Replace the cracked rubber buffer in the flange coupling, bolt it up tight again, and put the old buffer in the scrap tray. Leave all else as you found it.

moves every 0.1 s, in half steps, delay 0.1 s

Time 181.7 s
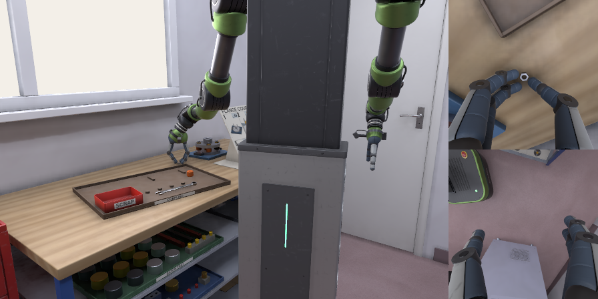C514 R657599601500600500536500593126t500425646i512574647m488574647e635512541 L446605643500600500401500489017t500519645i512482647m488488646e491525567

Li500499500m500495501
Li500502500
L501496496
L501494496i500502500
L501490496
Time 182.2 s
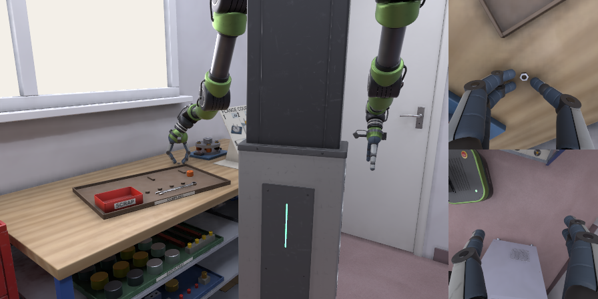C514 R657599601500600500536500593126t500425646i512574647m488574647e635512541 L446605643500600500401500489023t500520645i512480646m488481647e491525566

L501482498
L501462498501498498500i500501500
L501444498501496498500t500505500i500496500m500495500
L502436497500488500500t500513500i500487500m500487500
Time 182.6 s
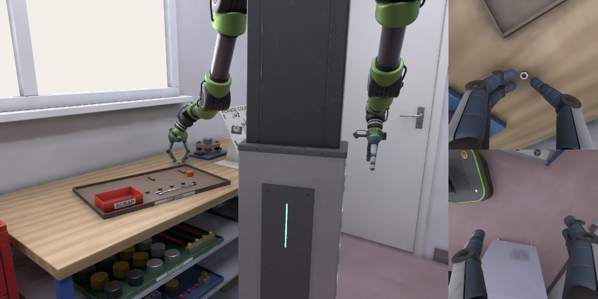C514 R657599601500600500536500593126t500425646i512574647m488574647e635512541 L446602643500600500401500489023t500521645i512481646m488481647e492526565

L504440498498478499500t500520500i500479500m500479500
L506454502498468499500t500525500i500475500m500475500
L507468505500460497500t500527500i500473500m500473499
L507482505498454496500t500526500i500474500m500472499
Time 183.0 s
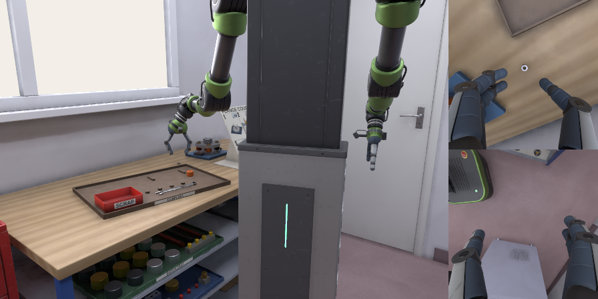C514 R657599601500600500536500593126t500425646i512574647m488574647e635512541 L446593644501600500403501476069t500544646i512458647m488458647e491524567

L507486505498452496500t500520500i500479500m500479500
L505486503498452496500t500515499i500484499m500484499
L505486503500452497500
L505486503501452496500t500504500
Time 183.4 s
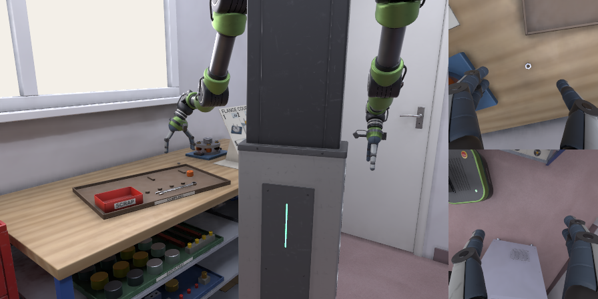C514 R657599601500600500536500593126t500425646i512574647m488574647e635512541 L447590645503600500413502450121t500569645i512432647m488431647e489520573

L507488505502452494500m500499500
L505490506502454494500
L504492508502454494500
L504494508503454495500
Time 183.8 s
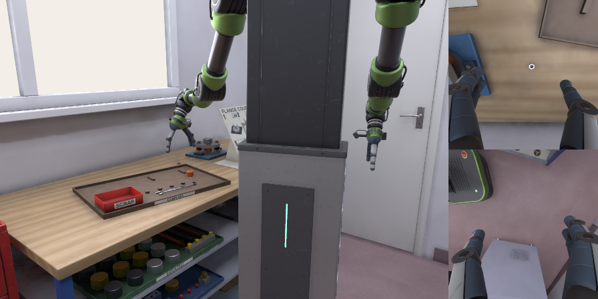C514 R657599601500600500536500593126t500425646i512574647m488574647e635512541 L448589646506600502431505428125t500572646i512429646m488429646e486515578

L503494507503452495500
L504492508505452496500
L505494506505452496500
L504494508505454496500
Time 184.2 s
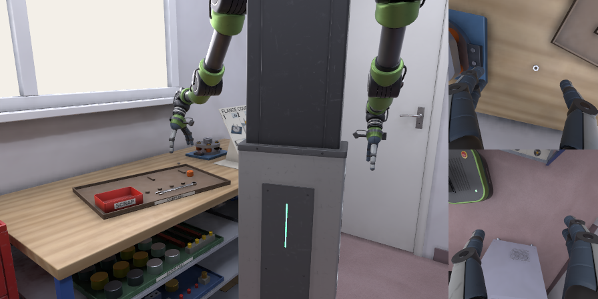C514 R657599601500600500536500593126t500425646i512574647m488574647e635512541 L449588648507600506454508412125t500572646i512429646m488429646e483511582

L504496508505454496500
L503494509505454496500
L504496508507452497500
L504496508506452499500
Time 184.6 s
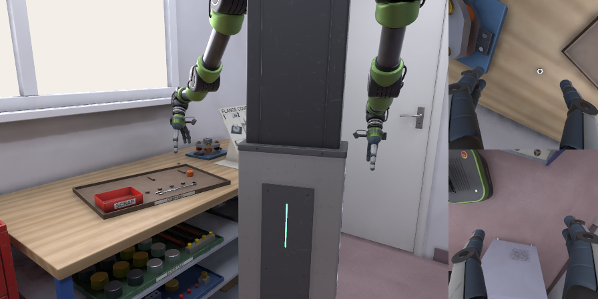C514 R657599601500600500536500593126t500425646i512574647m488574647e635512541 L449588650506599511480512403125t500572646i512429646m488429646e481508584

L504496508506452499500
L504494508504454498500
L505494506504454498500
L507494505503452500500
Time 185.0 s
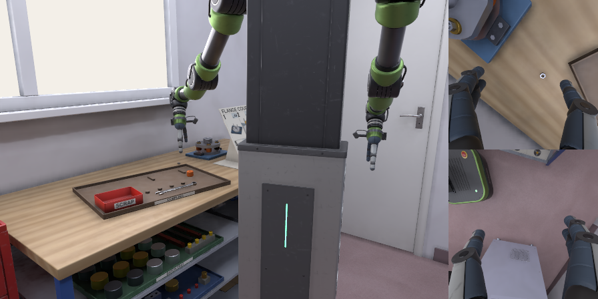C514 R657599601500600500536500593126t500425646i512574647m488574647e635512541 L449588653503599515508515401125t500572646i512429646m488429646e479506585

L505494506503452500500
L507494505503452500500
L507492505501452498500
L507490505500452500500
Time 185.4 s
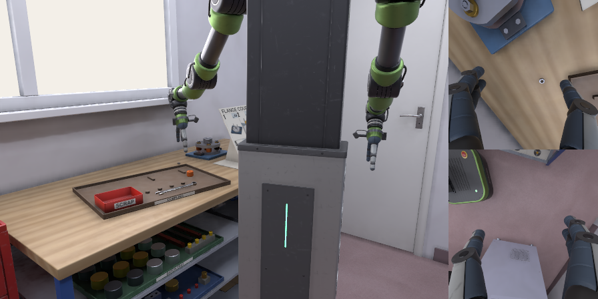C514 R657599601500600500536500593126t500425646i512574647m488574647e635512541 L450587654499599517535516408125t500572646i512429646m488429646e478506584

L507490505498454499500
L508490503498454499500
L506490502498454496500
L506488502498452496500
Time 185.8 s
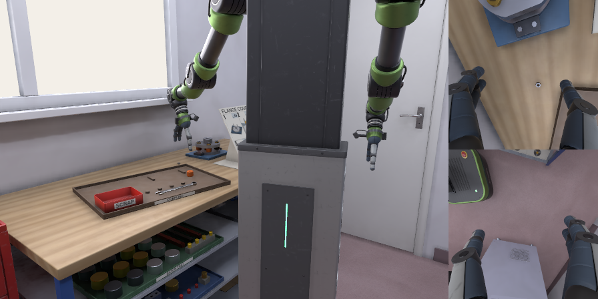C514 R657599601500600500536500593126t500425646i512574647m488574647e635512541 L451586655495599515559515421125t500572646i512429646m488429646e478506585

L506488502498452496500
L507488500498452496500
L508488499499454494500
L507488500499454494500
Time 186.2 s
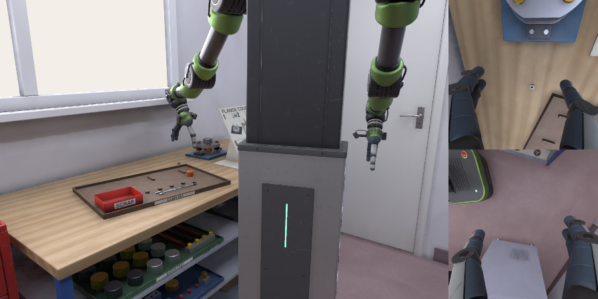C514 R657599601500600500536500593126t500425646i512574647m488574647e635512541 L452585656493599511579512440125t500572646i512429646m488429646e477507584

L507488500499454494500
L507490500499452494500
L509490501500452493500
L508490503500452493500
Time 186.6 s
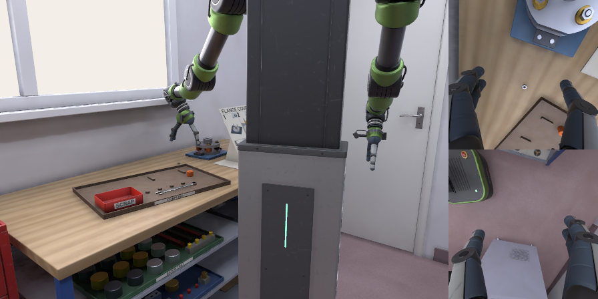C514 R657599601500600500536500593126t500425646i512574647m488574647e635512541 L453584657494599509593509464125t500572646i512429646m488429646e477509581

L508490503500454493500
L506490502502454494500
L506492502502454494500
L506492502502452494500
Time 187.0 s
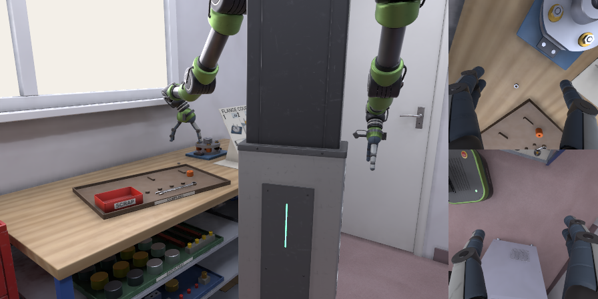C514 R657599601500600500536500593126t500425646i512574647m488574647e635512541 L454582658495600507599505491125t500572646i512429646m488429646e478512578

L508492503502452494500
L508492503503452495500
L508496503504454498500
L507498505504458498500
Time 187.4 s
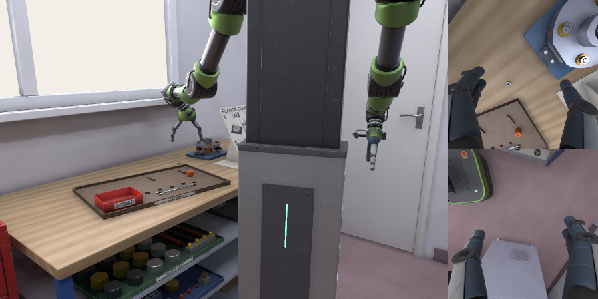C514 R657599601500600500536500593126t500425646i512574647m488574647e635512541 L455581659497600507598502520125t500572646i512429646m488429646e479516574

L505502503504462498500
L504510501502472497500
L503518500501482498500
L503518500
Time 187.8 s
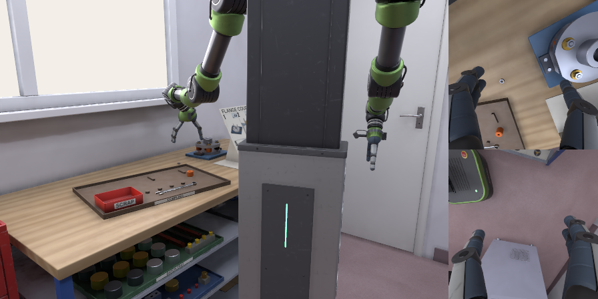C514 R657599601500600500536500593126t500425646i512574647m488574647e635512541 L455583660497600508592500540125t500572646i512429646m488429646e481519571

L501516498
hold
hold
L502498497
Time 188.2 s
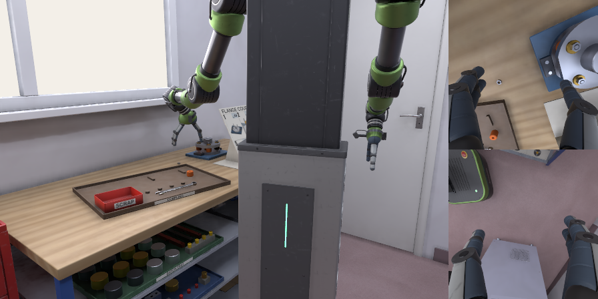C514 R657599601500600500536500593126t500425646i512574647m488574647e635512541 L455585660496600508591500542125t500572646i512429646m488429646e481518572

hold
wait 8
L518502488
L539508486
L569514499500498500500
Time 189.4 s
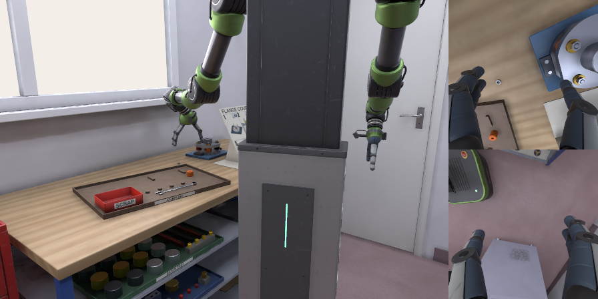C514 R657599601500600500536500593126t500425646i512574647m488574647e635512541 L458586659497600508591500542125t500572646i512429646m488429646e482520570

L580514522
L556512532
L514508529
L481504528
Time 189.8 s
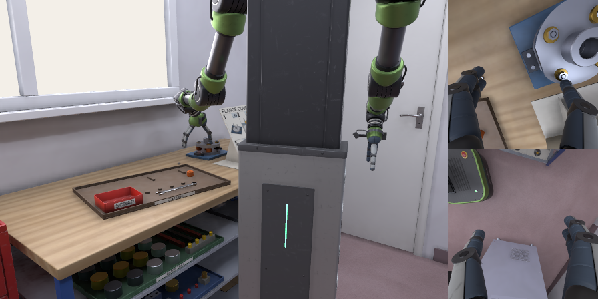C514 R658599601500600500536500593126t500425646i512574647m488574647e635512541 L467589663496600507591500542126t500572646i512429646m488429646e486520572

L463498528
L448492515
L438488491t500493502
L460490455t500492503
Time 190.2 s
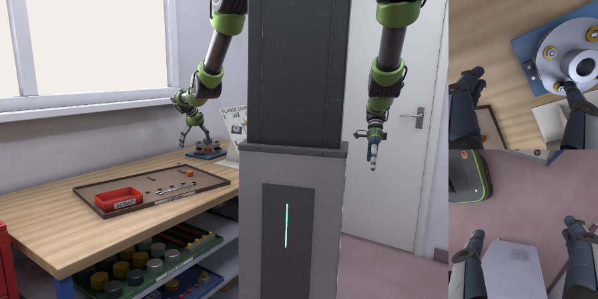C514 R658599601500600500536500593126t500425646i512574647m488574647e635512541 L461588667497600508591500542126t500575644i512429646m488429646e481514577

L500490437t500493502
L550496459t500499500
L577502498t500501500
L556508525
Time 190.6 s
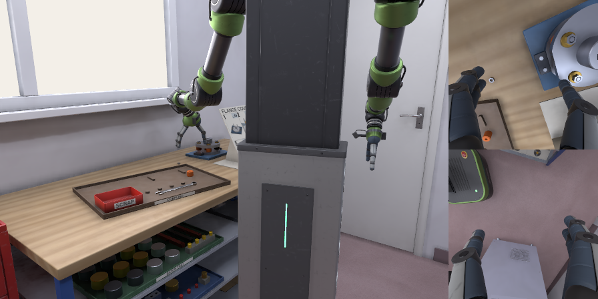C514 R657598600500600500536500593126t500425646i512574647m488574647e635512541 L464588660496600508591500542124t500570646i512429646m488429646e485521569

L515510530
L478504531t500501500
L462498530
L446492514t500497501
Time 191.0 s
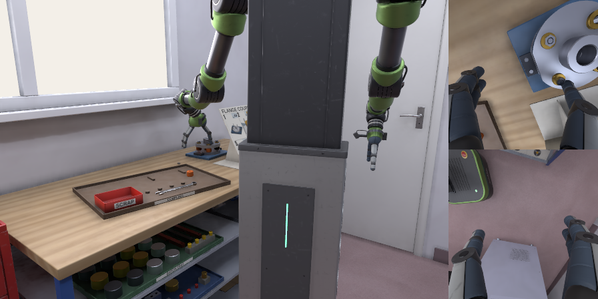C514 R658599601500600500536500593126t500425646i512574647m488574647e635512541 L466589666497600507591500542126t500577644i512429646m488429646e484517576

L439488489t500494502
L462488454t500492503
L503488436t500494502
L550496459t500499500
